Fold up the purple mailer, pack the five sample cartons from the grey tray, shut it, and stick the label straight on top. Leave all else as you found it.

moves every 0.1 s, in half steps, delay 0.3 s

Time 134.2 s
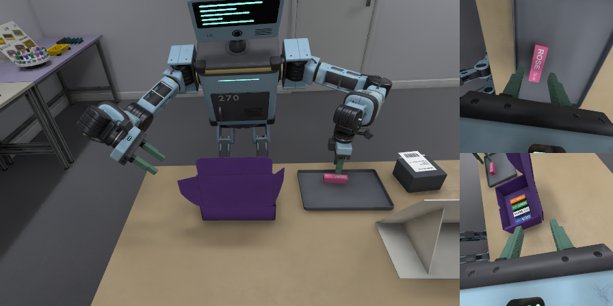C537 R442637420572568490481505402049e404636494 L591681460500600500482500402044e638633520

L500526500
hold
L500500500
L500500500500500500476
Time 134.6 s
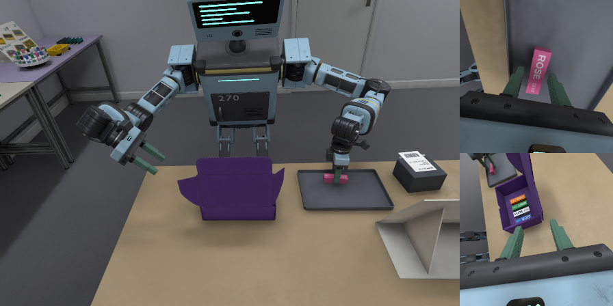C537 R442637420572568490481505402049e404636494 L591693460500600500483500401044e637637520

hold
hold
hold
hold
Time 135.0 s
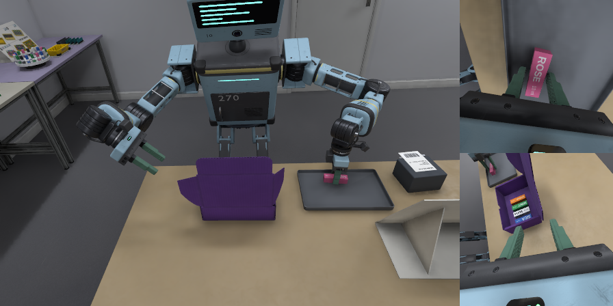C537 R442637420572568490481505402049e404636494 L591694460500600500484500401032e637637520

L500500500500500500494
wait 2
L497468500500504500500
L491440497500508500500e498476490
L479444491499518499500
L467466485500530500500
L463482484501536499500
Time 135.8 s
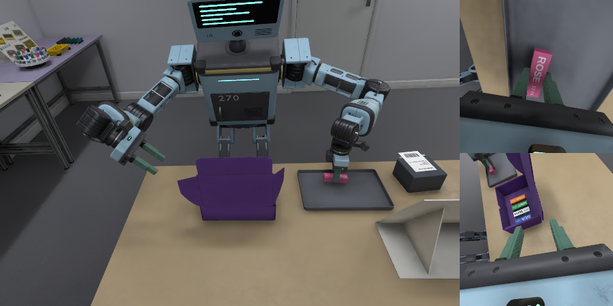C537 R442637420572568490481505402049e404636494 L590691460500600500482500402025e637637520

L463486484500536500500
L463488484500536500500
L463488484500534500500
L461488483500534500500
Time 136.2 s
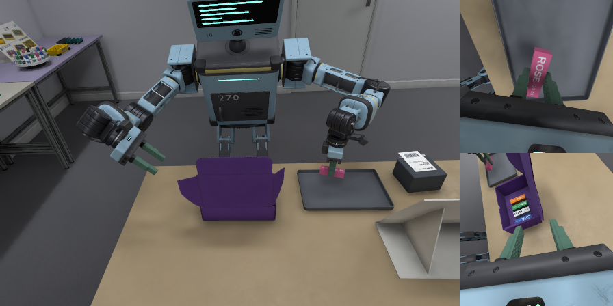C537 R442637420572568490481505402049e404635494 L584683457500600500463500407025e634634515

L461488483500536500500
L463488484499536499500
L463488484499534499500
L463488484500534500500
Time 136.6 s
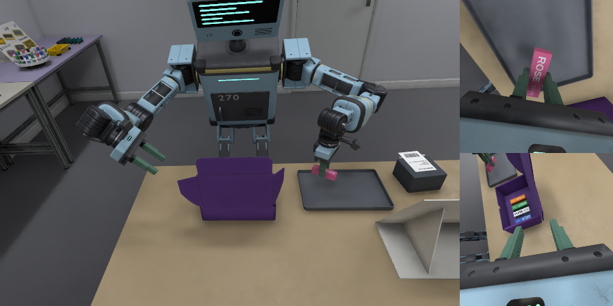C537 R442637420572568490481505402049e404635494 L576680453500600500439500421025e628635508

L463488484500536500500
L463490484500536500500e472490474
L463490484500534500500
L463486484500534500500
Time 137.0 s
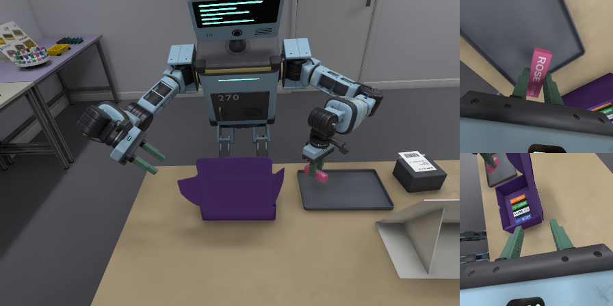C537 R442637420572568490481505402049e404635494 L567677449500600500420500440025e622634501

L460488484500536500500
L457488484500536500500
L454488484500536500500
L446488484499534501500
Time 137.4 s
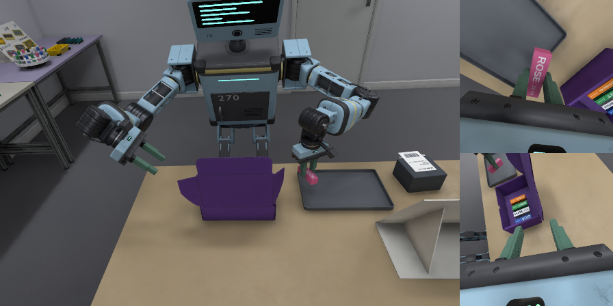C537 R442637420572568490481505402049e404635494 L559675446500600500407500464025e616633496

L432490485497532500500
L415494488499526499500
L404498491500516500500e424490467
L402502487
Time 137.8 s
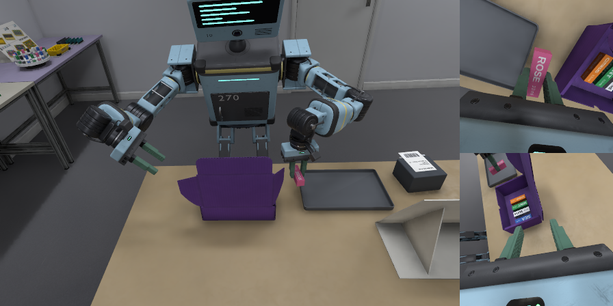C537 R442637420572568490481505402049e404635494 L549672442500600500400500491025e607632490

L410508481
L436534475
L464564474
L487584485
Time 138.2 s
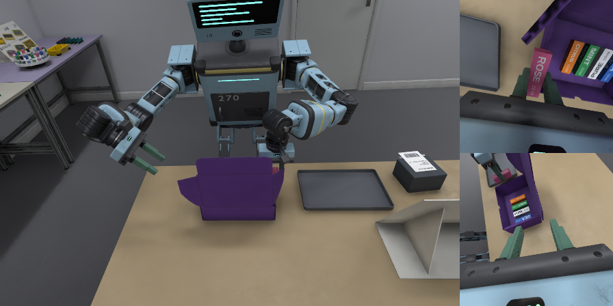C537 R442637420572568490481505402049e404636494 L529672439500600500400500504025e590630483

L497586494
L500566500
L501540501500500500514e500512503
L501518501500500500507
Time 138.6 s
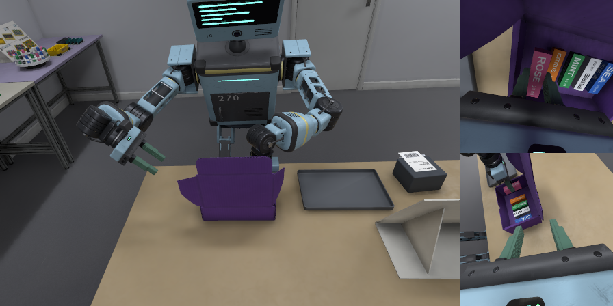C537 R442637420572568490481505402049e404636494 L519684434500600500400500504025e579635481

hold
hold
hold
hold
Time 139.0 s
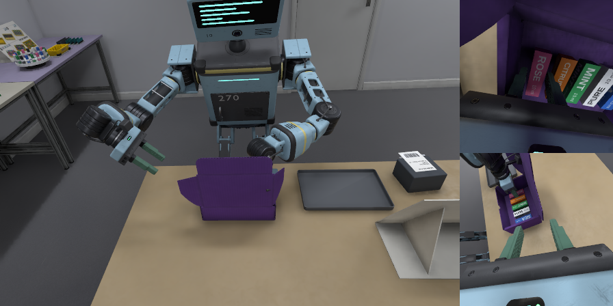C537 R442637420572568490481505402049e404635494 L519694435500600500400500504032e579639482

L500458500
L500414500
L500398500500502500500
L501406501497504500517
L503426503490512504500
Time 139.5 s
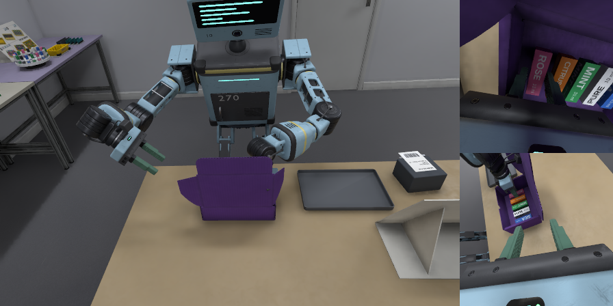C537 R442637420572568490481505402049e404636494 L519691435500600500400500504032e579638482

L506450506483522509500e540478505
L509468505480526509500
L506478506479526510500
L504484504479526510500
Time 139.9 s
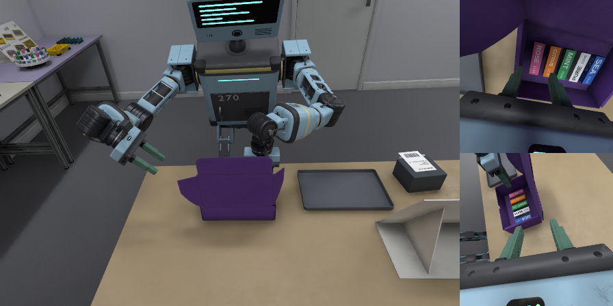C537 R442637420572568490481505402049e404636494 L519670435498600496400498509049e582629481

L506486506479526510500
L506486506479526510500
L506486506480524509500
L504484507480524509500
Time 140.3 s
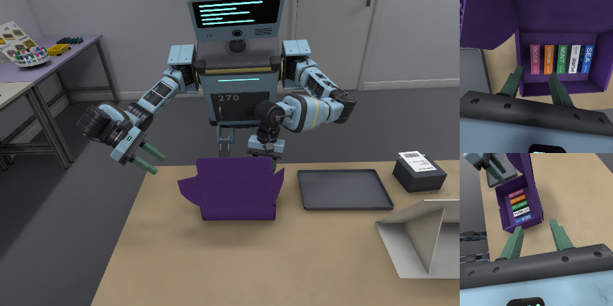C537 R442637420572568490481505402049e404636494 L521665436488598481404494529049e592628483

L506484506478526509500
L509484505476526511500
L510480507478524512500
L514474505478522512500
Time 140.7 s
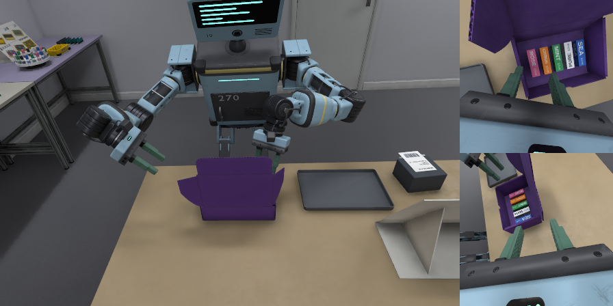C537 R442637420572568490481505402049e404636494 L522661437477592470412494548049e601630487

L521466501478518512500
L538450492481504512500e553488534
L555436483483490512500
L563428480488480513500
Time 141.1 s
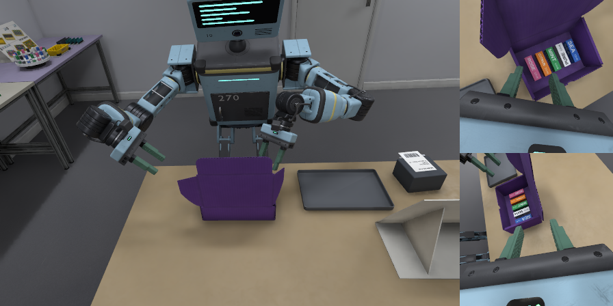C537 R442637420572568490481505402049e404636494 L524657439463583459423497564049e611632492

L560432477492476512500
L536458485496484507500
L513486495
L501500499
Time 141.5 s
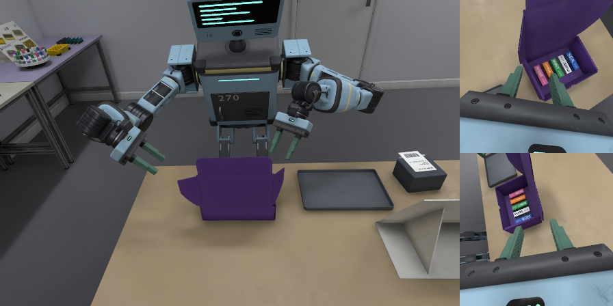C537 R442637420572568490481505402049e404636494 L535644436458574447421498561049e621629500

hold
hold
hold
R527526489503500500500 L488522478503504500500
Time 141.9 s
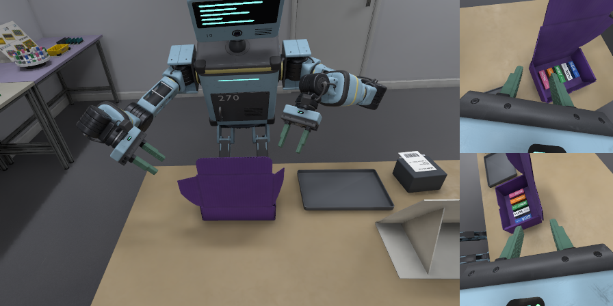C537 R442637420572568490481505402049e404636494 L540638434459571443417497555049e624627501

R553552482506500500500 L478542454506506500500
R563562477508498500500 L476550444508508500500
R562558479508498500478 L476546447508508500478
R556554487 L473546455
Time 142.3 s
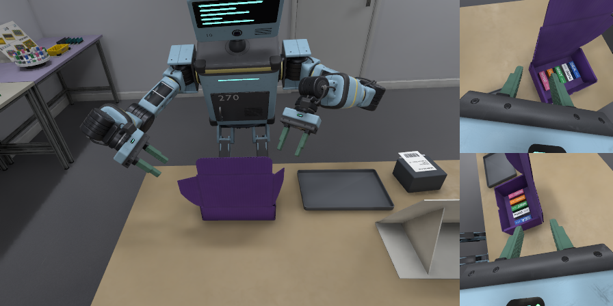C537 R446641419572569491481507402049e405636494 L538641431458572445418496557049e622628500

R548544493 L474546467
R527524498 L483530481
R508508500
R500500500
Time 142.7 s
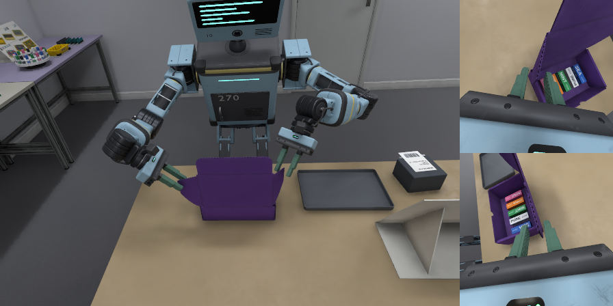C537 R459653415572569495483511402027e414640491 L533652420456575450420493560027e614633494

R500500500500500500473 L501498501500500500473
R500500500
hold
hold
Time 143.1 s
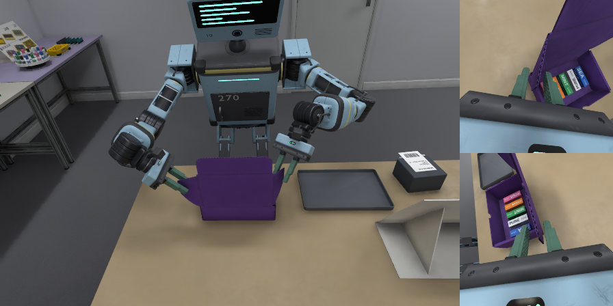C537 R461655415572569495482511402027e415643491 L531654418456575450420493560027e611634493

R499500501500502500500 L500500500499498499500
R500498506497516503500 L497500503496492499500e503494500
R502498513496530504500 L496500507494486500500
R502500518494536503500e459550538 L495500509496484499500
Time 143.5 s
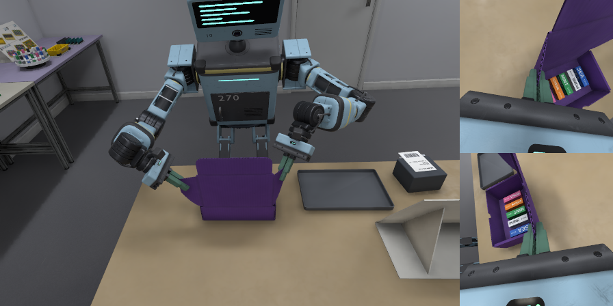C537 R461655415572569495482511402003e415643491 L531654418456575450420493560002e612634493

R503500517496536502500 L495500509496484499500
R505500515496536502500 L496502507493484499500
R507502515496536502500 L497504509493484499500
R507500515496536502500 L496502507494484500500
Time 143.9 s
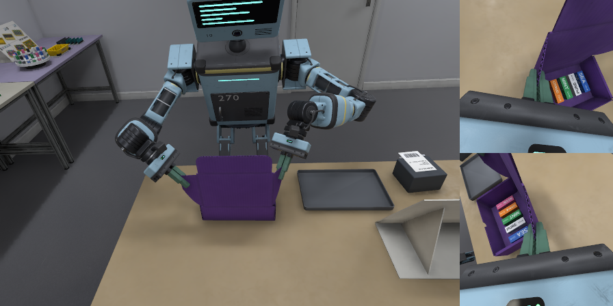C537 R462655418568570476461507408003e409651497 L530654419463573443414496551002e612634493

R507500513496536502500 L496502507494482500500
R507502513496536502500 L496502507494482500500
R509502514496536502500 L496502507494484500500
R510502512496536499500 L494502506494484500500
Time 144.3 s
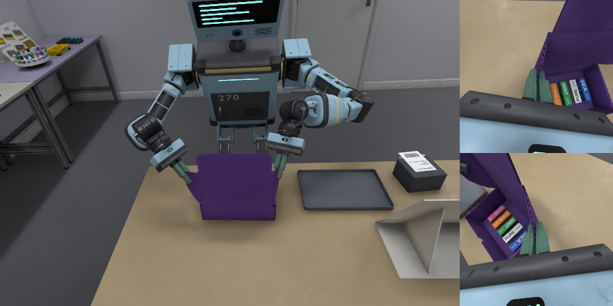C537 R463655421557569455437502423003e404659503 L530655421471570435408499539002e611635493

R510502510496536499500 L494502506494484500500
R510502510496536499500 L494502506494484500500
R510504510496534499500 L494502506494484500500
R510504510496534499500 L494502506494484500500
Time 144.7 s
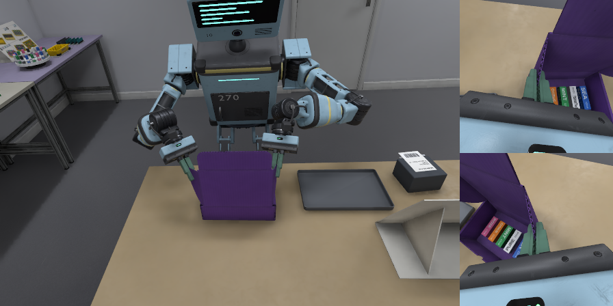C537 R465655424541567438417499444003e404664507 L529655423480567429404500526002e608636492

R512504508496536499500 L494502506493484502500
R513506507494536497500 L496502504493484502500e483500492
R513506507496536496500 L496502504493484502500
R511506505496534496500 L496502504494484500500
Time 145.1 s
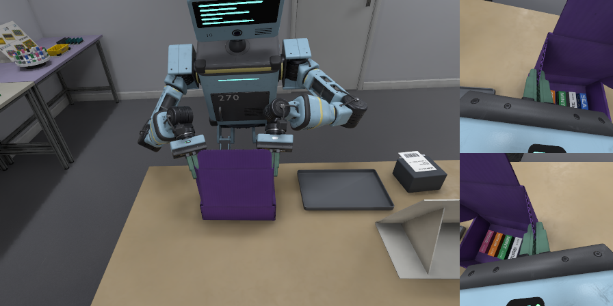C537 R467656426523564426405497469003e408668507 L527656424490564424401500514002e604638490

R511506505496534496500 L494502506494484500500
R513506504497536494500 L494502506494482503500
R510508504494534494500 L494504506493484502500
R506514514483518498500 L499508513482492502500
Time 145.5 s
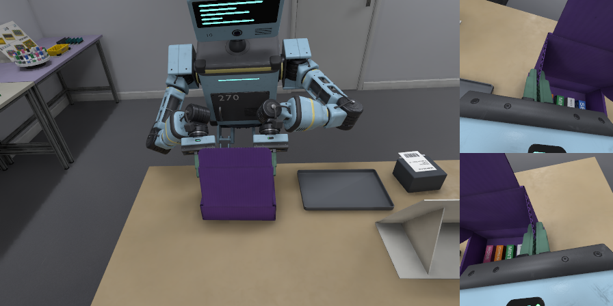C537 R470656428502559419400499496003e416671506 L526656425499560420400500501002e600639488

R502520524473504499500 L501514523469498501500
R499522527469498501500 L502518527466502501500
R499524527468498502500e463532548 L502520527466502501500e516526515
R499526524468498502500e463530548 L502522524466500501500
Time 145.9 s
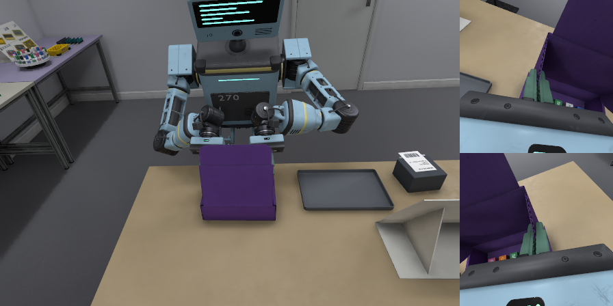C537 R472657430488550414401502515003e424674506 L526658427505550414400497492002e596642487

R499528521468498502500e469528550 L501522523466500498500
R499530521468498502500e473526552 L502524521466502498500
R499532521468500502500e476522549 L502526518466502501500
R499532518468500502500 L500528517466500501500
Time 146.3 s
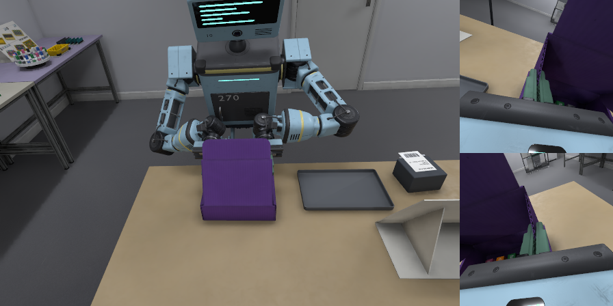C537 R472662436489525404401505513003e416682517 L526662433504525403400494494002e600649491

R499532516470498502500 L502526516467500499500
R499522510483498500500 L502516510482500499500
R500512503 L500504503
R500508500503500500500
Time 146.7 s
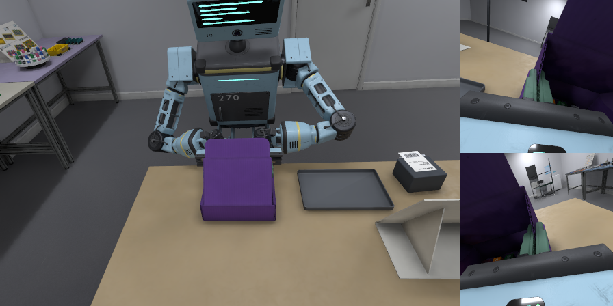C537 R472667440489498401401506511003e411687527 L526668438503499400400493497002e601656495

hold
L499500499500500500525
hold
hold
L500500500
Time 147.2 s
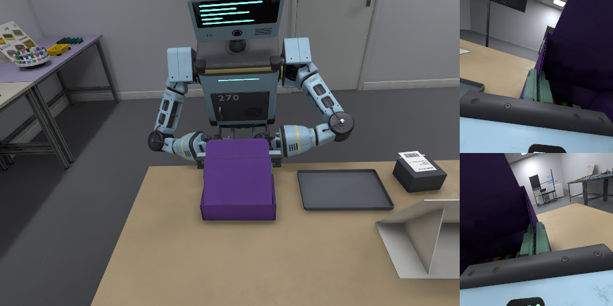C537 R472668441489492401401506510003e410688530 L526669439502493400400493498002e600659496

L501500501501500499500
L503500511511502491500
L503500523521506487500
L507498534520518491500e543472507
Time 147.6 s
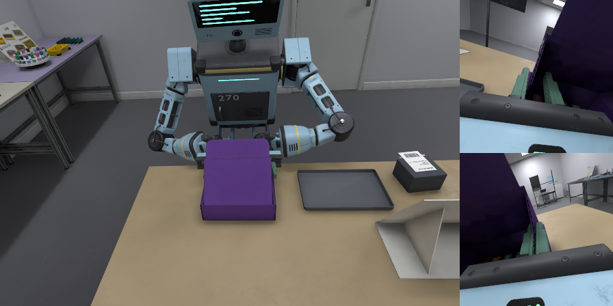C537 R472668441489492401401506510003e410688530 L526669439502493400400493498027e600659496

L508496541515528495500
R500506500 L511496538514532497500
L512496531514534497503
L512494525514534497500
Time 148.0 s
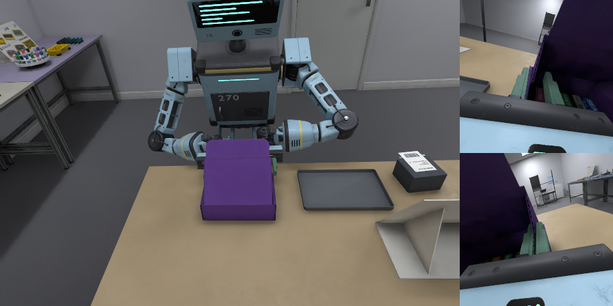C537 R472669441490492401401506510003e410688530 L527669443495504400400500505027e606655497

L513494521513534495493e568444539
L513492512514534494500
L513490504515532493495
L514484500515532493500
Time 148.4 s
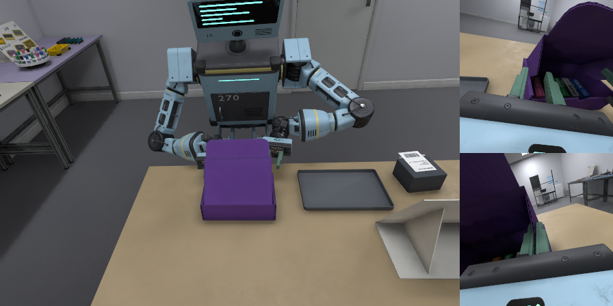C537 R472668441490492401401506510003e410688530 L530667451471516406404500529030e621647505

L514478500515532490494
L516472498515532487500
L516468498515530487495
L513466498514526488500
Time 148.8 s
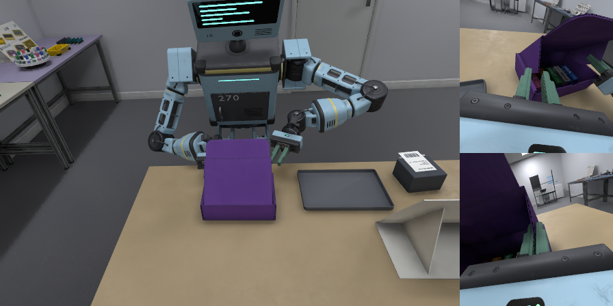C537 R472668441490492401401506510003e410688530 L533665453450527418415500552019e633634514

L508468500512522487500e502422507
L507466498512516487494
L503462494514510485500
L498460493517506483500e477414492
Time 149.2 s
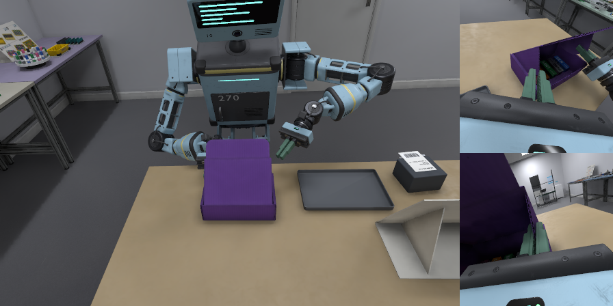C537 R472668441490492401401506510003e410688530 L536658452436540434428500570005e639619520

L488452492518504478500e463414484
L471444487522500474500e451428467
L449444484522500474500e438450446
L426460488522502477500e422464431
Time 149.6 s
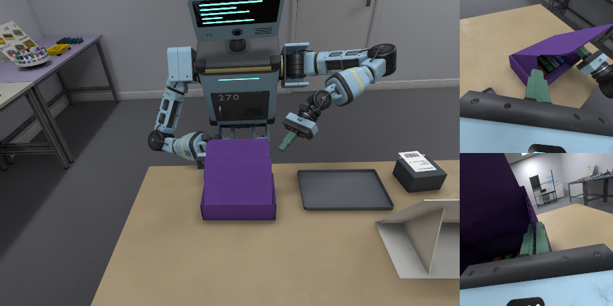C537 R472669441490492401401506510003e410688530 L537650451436553445435500576000e636600519

L411478492519500480500
L400494498514500483500
L395502500508502488500
L395510503507502493500e397476455
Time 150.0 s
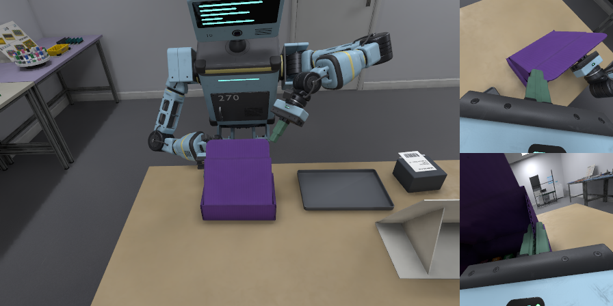C537 R472669441490492401401506510003e410688530 L526638448447572456436500577000e622588509

L397514504504502496500e400482463
L397516504501504499500e403492469
L414526509
L457538525500502500500
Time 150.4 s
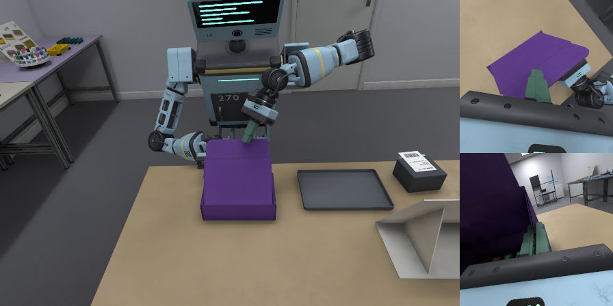C537 R472669441490492401401506510003e410688530 L504639448454581463437500578000e599581496

L492546534
L504556528
L503566514e491516489
L503568494e487524485
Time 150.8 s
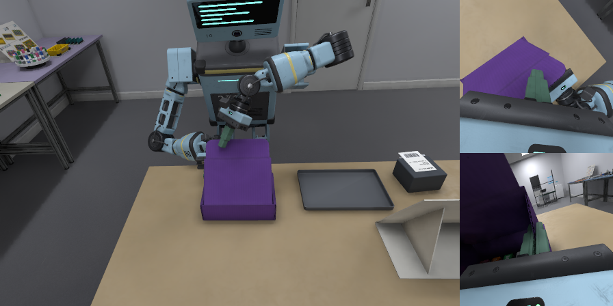C537 R472669441490492401401506510003e410688530 L486644451455582465439500579000e583580491

L502558483
L504538487
L504514501
L504494510
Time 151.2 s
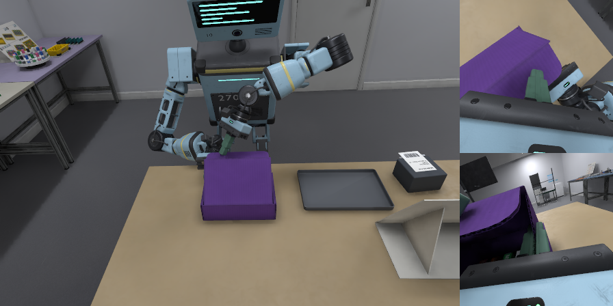C537 R472669441490493401401507510003e410688530 L486655453454581464439500579000e581583489

L505482513
hold
hold
L503502500
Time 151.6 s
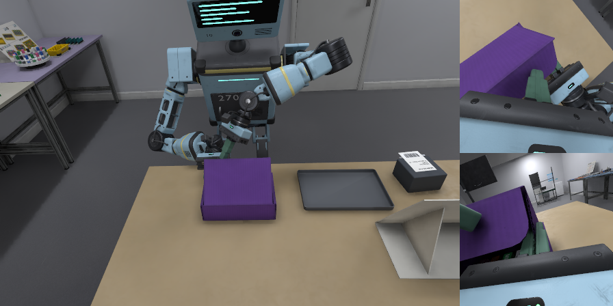C537 R472670441490494401401506510003e410688530 L486658453454582465439500579000e581585488

hold
L503496497
L501484493
L500476489
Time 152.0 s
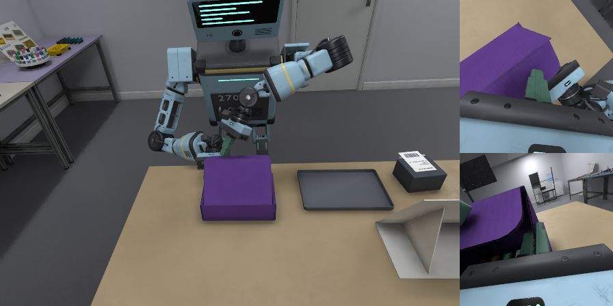C537 R472669441490494401401506510003e410688530 L486656454454582465439500579000e582583489

L501484493
R500500500499500499525
hold
hold
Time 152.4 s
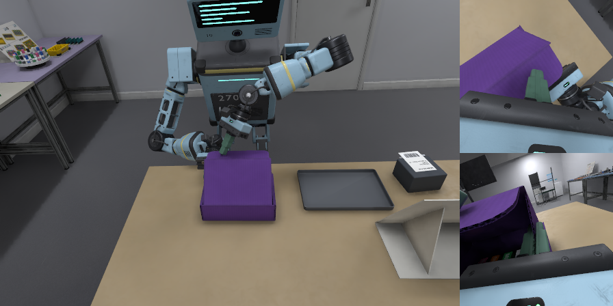C537 R472669441489494401401506510003e410688530 L486652453455582465439500579000e582583489

hold
R499502504503498503500
R498500517514496508500
R498498528521490509500
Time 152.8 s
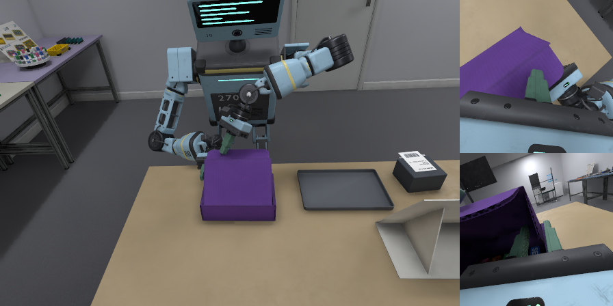C537 R472669441489493401401506510028e410688530 L487652453455582465439500579000e582583489

R497496538519478507500
R493498543516470501500
R488498539517468500500e418454519
R484496532518468498503e415442514
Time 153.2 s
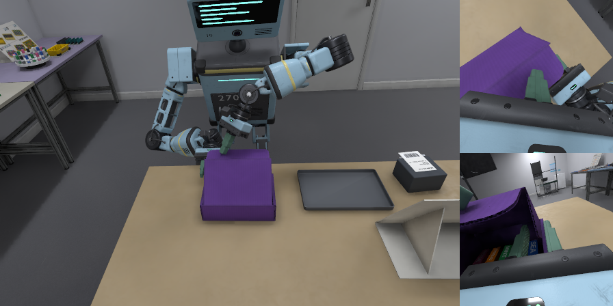C537 R471669445496504400400501504028e407687531 L487652453454582465439500579000e582583489

R481496526520470497500e418436516
R478498520521472495492e421428516
R475496509524472495500e428420512
R473496502527476495494e438418507
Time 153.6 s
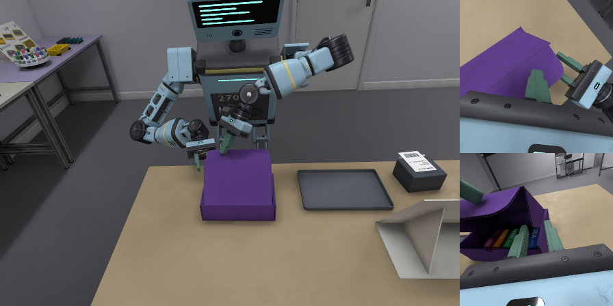C537 R468669453520517403402502480031e390678535 L487652453454582465439500579000e582583489

R472490495530482492500
R471488489532486489493
R473488485534488488500
R473488482535492489500
